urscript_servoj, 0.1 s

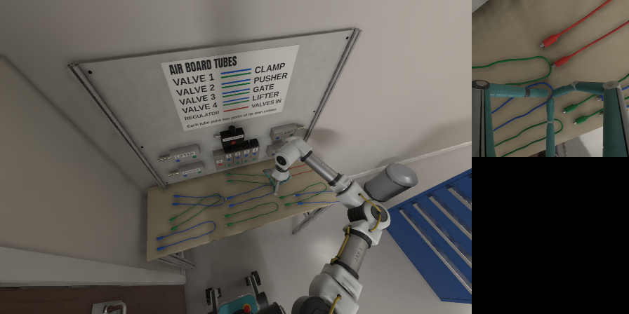R joints 99 65 -78 93 -91 100 -2, 568 -347 8, 0 0 -100, -87 -50 0, 9, tips 0 -11 167, 10 5 167, -9 6 167. Torso joints 202. Base. Head -16 53. Camera 221 -30 862, 57 -17 -80, -28 -96 0
servoj([1.7360, 1.1298, -1.3589, 1.6226, -1.5841, 1.7525, -0.0343])
rq_move(242)
set_thumb([0.000, -0.011, 0.167])
set_index([0.010, 0.005, 0.167])
set_middle([-0.009, 0.006, 0.167])
set_torso([0.202])
set_base([0.000, 0.000, 0.0000])
set_head([-0.2873, 0.9296])

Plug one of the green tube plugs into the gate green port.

servoj([1.7007, 1.1362, -1.3685, 1.6284, -1.5992, 1.7126, -0.0456])
rq_move(239)
set_thumb([0.000, -0.012, 0.167])
set_middle([-0.010, 0.006, 0.167])
set_head([-0.2876, 0.9313])
